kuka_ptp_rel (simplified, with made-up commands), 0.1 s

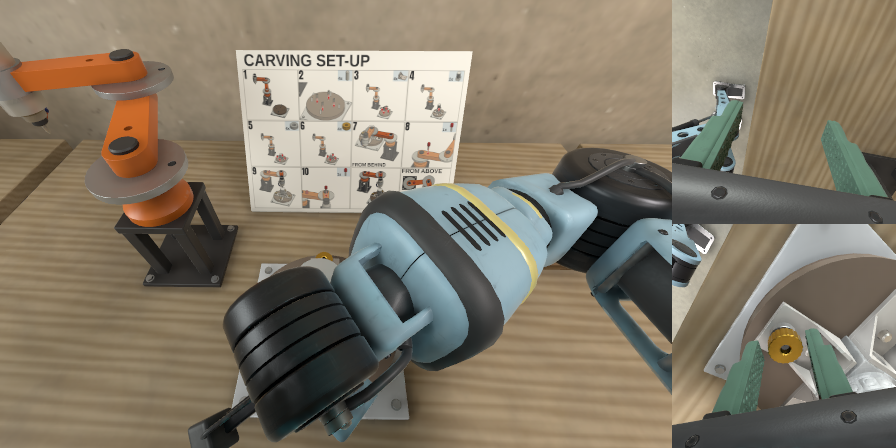R joints 113 5 -87 128 -102 101 163, 295 20 83, 14 -1 -99, 66 74 9, 37. L joints 106 113 -56 132 -72 101 -68, 262 480 207, 1 1 -100, 100 -2 1, 68. Torso joints 351. Base. Head 0 50. Camera 210 0 467, 64 0 -77, 0 -100 0

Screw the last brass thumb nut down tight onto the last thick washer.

R: PTP_REL {A1 0.76, A2 -0.20, A3 -0.53, A4 -0.18, A5 0.39, A6 -0.58, A7 -8.92}
L: PTP_REL {A1 0.00, A2 0.03, A3 -0.04, A4 -0.03, A5 -0.02, A6 -0.03, A7 -0.07}
